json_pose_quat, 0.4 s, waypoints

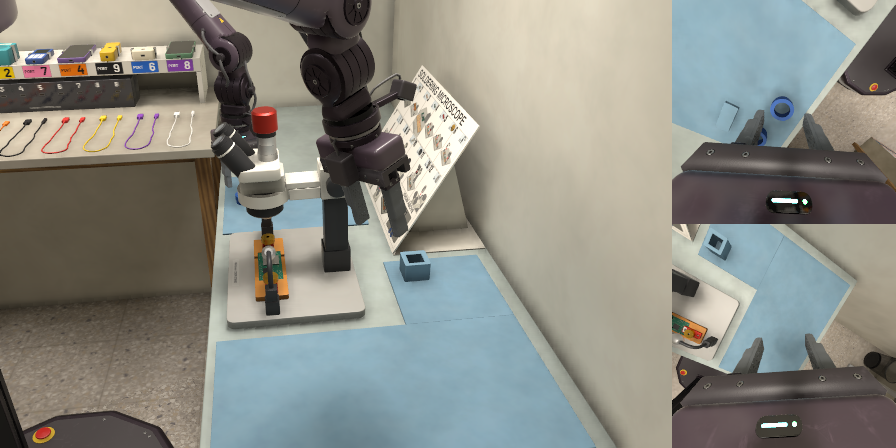R 619 -199 266, 26 0 -97, 57 -81 15, 60. L 419 397 62, 0 -1 -100, -90 -43 1, 56. Base. Camera 478 -889 655, 10 86 -49, 99 -12 -1
{"right": {"position": [0.619, -0.199, 0.266], "rotation": [0.039, 0.943, 0.305, 0.124], "gripper": 0.060}, "left": {"position": [0.419, 0.397, 0.062], "rotation": [0.005, 0.845, -0.534, 0.001], "gripper": 0.056}, "base": [0.000, 0.000, 0.000]}

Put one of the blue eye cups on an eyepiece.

{"left": {"position": [0.419, 0.397, 0.058], "rotation": [0.003, 0.846, -0.534, 0.002]}}
